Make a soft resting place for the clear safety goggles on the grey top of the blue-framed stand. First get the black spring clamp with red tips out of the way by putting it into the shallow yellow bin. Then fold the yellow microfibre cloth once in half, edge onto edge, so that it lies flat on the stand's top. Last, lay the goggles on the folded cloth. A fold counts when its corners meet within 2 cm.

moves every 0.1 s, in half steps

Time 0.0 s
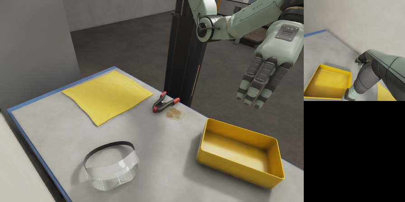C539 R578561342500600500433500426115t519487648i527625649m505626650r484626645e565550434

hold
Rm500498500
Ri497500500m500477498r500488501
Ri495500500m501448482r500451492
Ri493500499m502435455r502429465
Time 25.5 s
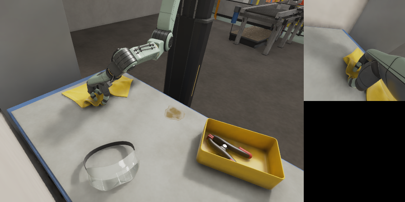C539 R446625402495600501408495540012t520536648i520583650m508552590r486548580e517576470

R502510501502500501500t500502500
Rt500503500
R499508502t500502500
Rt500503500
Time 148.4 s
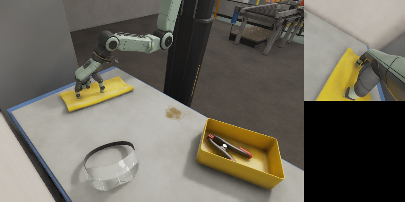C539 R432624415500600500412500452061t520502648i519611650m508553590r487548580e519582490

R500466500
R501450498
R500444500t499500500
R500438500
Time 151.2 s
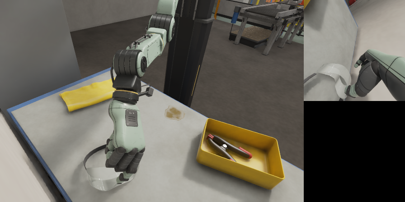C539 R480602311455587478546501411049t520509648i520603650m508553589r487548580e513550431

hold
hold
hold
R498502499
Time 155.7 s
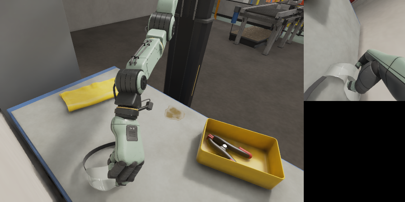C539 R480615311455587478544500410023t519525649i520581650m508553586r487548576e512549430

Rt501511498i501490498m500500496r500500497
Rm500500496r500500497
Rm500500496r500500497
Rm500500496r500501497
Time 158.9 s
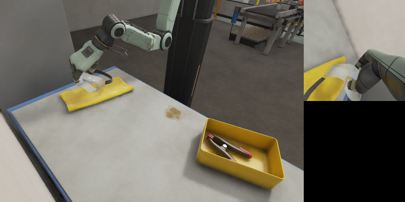C539 R428601410459587528444500417023t519526648i520581650m508554576r487552567e517580483

R507544488500498500500
R505548491
R501540496
R500530500
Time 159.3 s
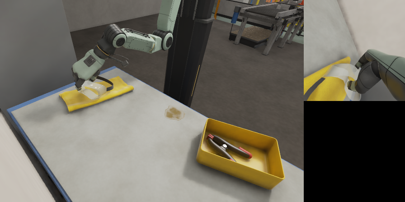C539 R429610409459587528444500417023t519526648i520581650m508554576r487552567e519580484

R502522501
R502512501
Rt501508499i501493499
Rt500503500i500498500
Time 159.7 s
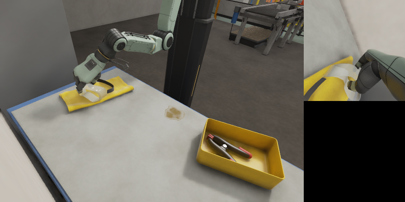C539 R429613409459587528444500417023t519526648i520581650m508554576r487552567e519581485

Rt500499500i500501500
hold
Rt500499500
Rt501499500i500501500
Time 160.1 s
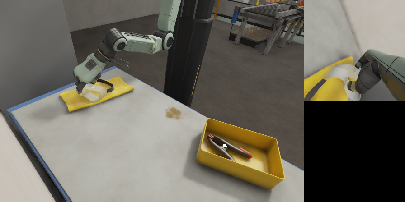C539 R429613409459587528444500417025t519524649i520583650m508554576r487552567e519581485

Rt501497500i500503500
Rt501494500i500509500m500499504r500498503
Rt500491500i500512500m500498508r500497507
Rt500490500i500512500m500498509r500497508
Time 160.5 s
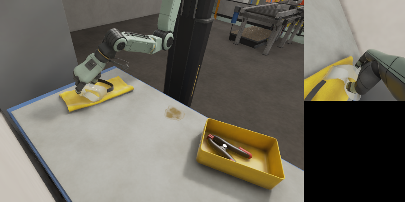C539 R430613409459587528444500417034t520519649i520591650m508552579r487550570e519581485

Rt500494500m500500507r500498508
Rt500498500m500501506r500499505
Rr500500504
hold
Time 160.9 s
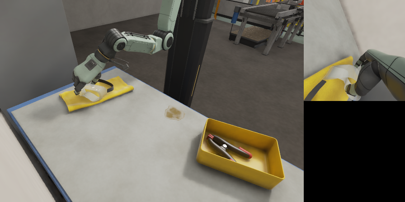C539 R430613409459587528444500417043t520514649i520598650m508552588r487548578e519581485

Rm500500501
hold
hold
R500474500
R500446500
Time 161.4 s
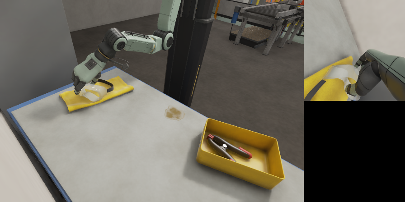C539 R430611409459587528444500417042t520514649i520598650m508552589r487548580e519581485

R500428500
R501424503
R509422510
R521424519
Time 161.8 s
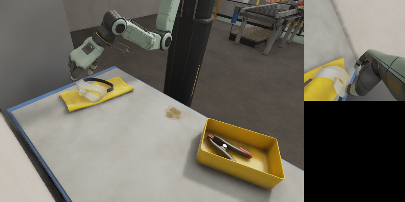C539 R430597409458587527444500417042t520514649i520598650m508552589r487548580e516580482

R537426533
R553428546
R559432552
R556438551
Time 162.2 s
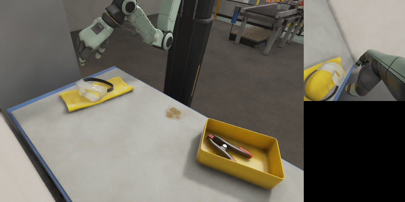C539 R441578419458587527445499417042t520514649i520598650m508552589r487548580e519580484

R544452542
R532468529
R516484515
hold
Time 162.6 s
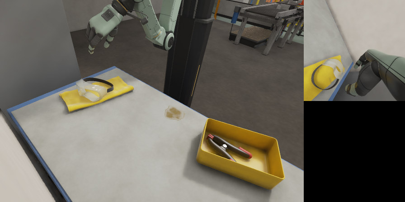C539 R448571425458587527445499417042t520514649i520598650m508552589r487548580e520581485

hold
hold
hold
hold
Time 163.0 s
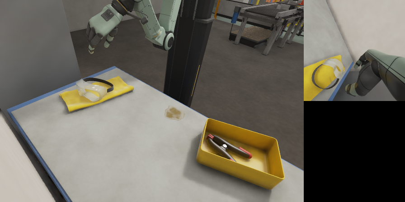C539 R448571425459587528444500417042t520514649i520598650m508552589r487548580e520581485

hold
hold
hold
hold
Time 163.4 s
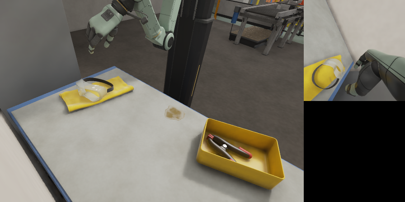C539 R448571425459587528444500417042t520514649i520598650m508552589r487548580e520581485

hold
hold
hold
hold
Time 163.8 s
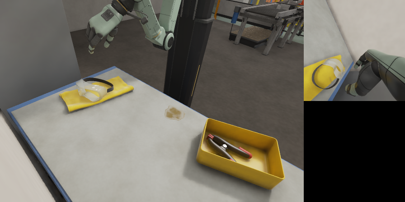C539 R448571425459587528444500417042t520514649i520598650m508552589r487548580e520581484

done
